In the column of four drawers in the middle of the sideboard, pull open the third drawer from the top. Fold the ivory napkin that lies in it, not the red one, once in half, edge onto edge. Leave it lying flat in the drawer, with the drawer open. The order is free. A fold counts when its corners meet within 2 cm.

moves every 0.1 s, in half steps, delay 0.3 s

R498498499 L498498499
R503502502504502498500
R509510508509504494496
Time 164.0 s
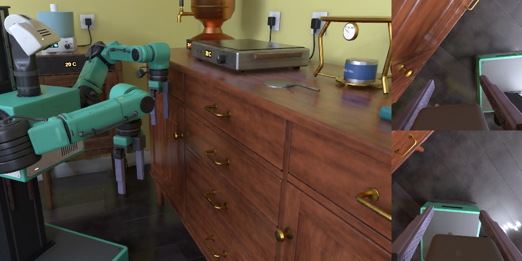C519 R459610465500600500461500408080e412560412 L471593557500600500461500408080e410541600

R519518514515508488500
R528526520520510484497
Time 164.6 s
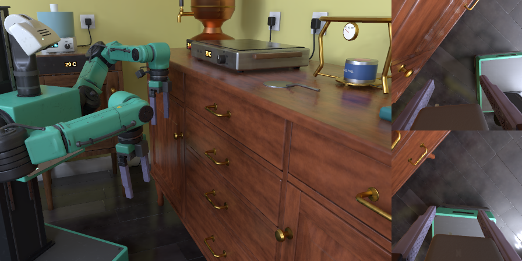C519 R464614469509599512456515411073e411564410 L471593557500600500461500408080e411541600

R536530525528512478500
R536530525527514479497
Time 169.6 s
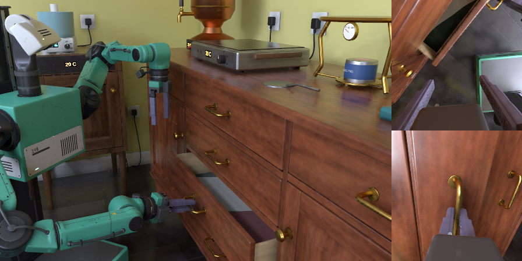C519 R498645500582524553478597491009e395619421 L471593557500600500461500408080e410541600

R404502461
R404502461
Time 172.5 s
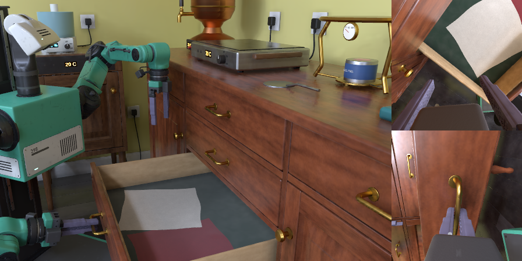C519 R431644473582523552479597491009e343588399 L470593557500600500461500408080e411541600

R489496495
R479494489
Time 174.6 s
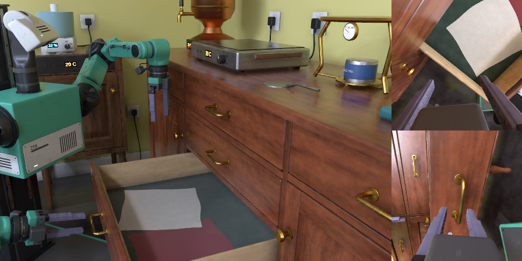C519 R423638468582523552478597491034e347570395 L470587557500600500461500408080e411535600

R500464500e497464501 L497464501e499462502
R497460501e499460502 L497458501e500458500
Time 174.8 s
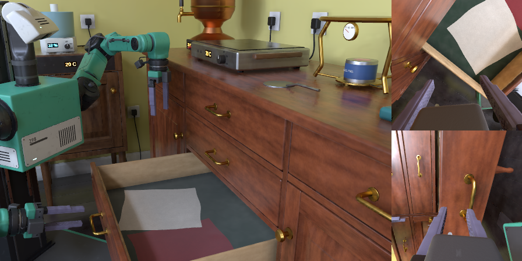C519 R423633468582523552478597491034e348566395 L470582557500600500461500408080e411532600

R498458499e499458502 L500456500e500458500
R500462500e497464501 L500462500e500460500
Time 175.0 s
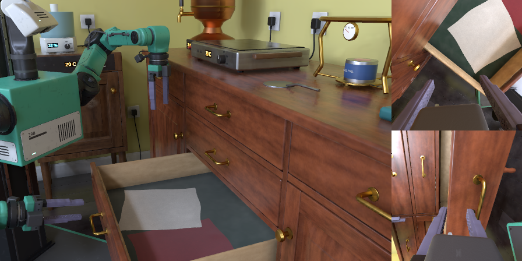C519 R423628468582523552478597491034e348562395 L470578556500600500461500408080e411528600

R500476500e493478503 L500476500e499464502
hold
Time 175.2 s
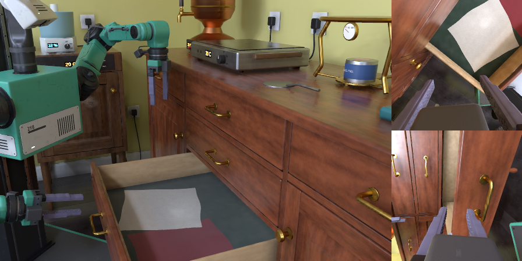C519 R423624468582523553478597491034e348558395 L470574557500600500461500408080e411523600

hold
hold
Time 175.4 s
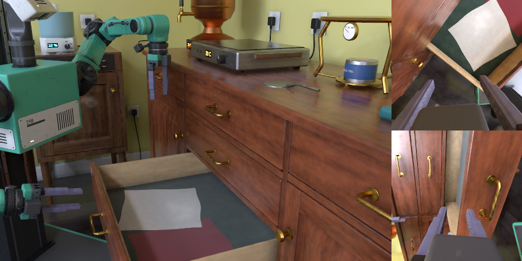C519 R423620468582523552478597491034e348553395 L470570557500600500461500408080e411519600

hold
hold
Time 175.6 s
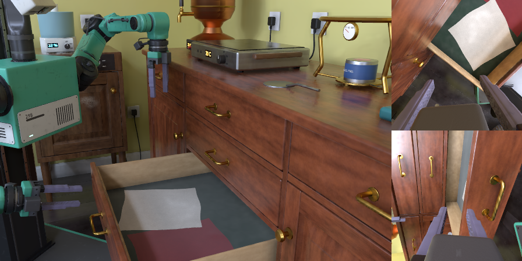C519 R423619468582523553478597491034e347552395 L471568556500600500461500408080e411516600

R512496510493496500500 L493504493494504501500
R528494523486492500503 L489510484488508504497
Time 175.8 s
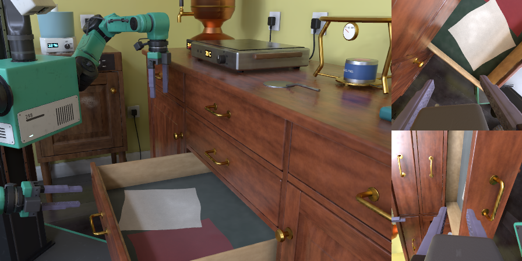C519 R423619468582523552478597491034e347553395 L471569556500600500461500408080e411517600

R546492536478488501500 L484516473480512509500
R558492543471484501505 L481518467474516512495
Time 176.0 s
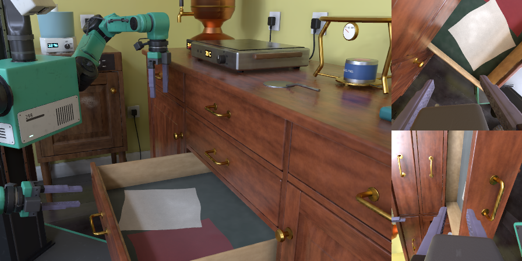C519 R424619469581524553478597489034e347553395 L470569556500600498460498408080e411517600

R565490548466484502500 L478522463469520511500
R567490547464484501500e517598525 L476524459468520513500
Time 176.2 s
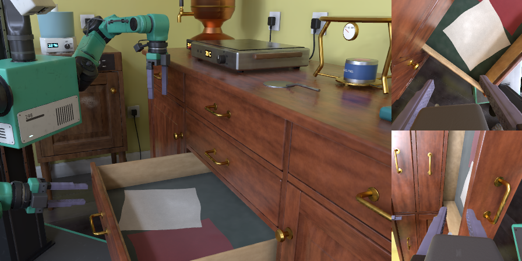C519 R429618472579528554479596481035e345557396 L469571553496600492456491411080e411519601

R567492544464482501500e541604528 L480530449468518513500
R563494539465482504504 L491538440471514512495
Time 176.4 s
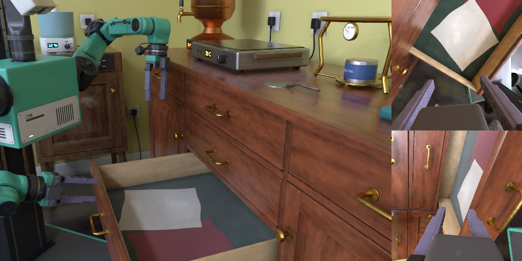C519 R434618476576533555480594471039e344561397 L467572550492598484452482414080e411520602

R550494526465482506500 L508548427479504508500
R536498511464482508500 L525556419488496504500
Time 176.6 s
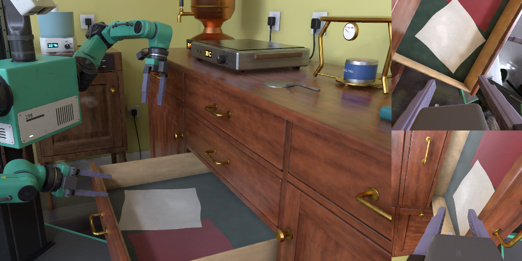C519 R442617481573541554482589458039e346571400 L464575546486595473447470421075e411523603

R525504494463484510500 L537558415494492501500
R516508482465486511504 L542560415497488501497
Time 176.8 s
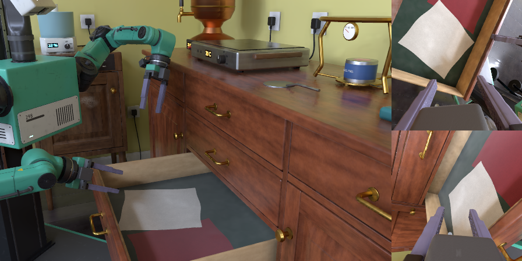C519 R449616486568551553484581443043e355586405 L465582536480591463446459427070e418528604

R510508476465488511500 L543560416498486499500
R509508475465486511500 L545558417499484497500
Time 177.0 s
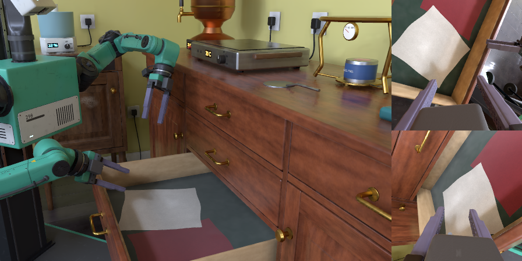C519 R452616486564558551485574434043e359588406 L467587530480590461447457427070e423530604

R507512478465486514500 L548560419502482497500
R503516483465486514504 L548564424503480495496
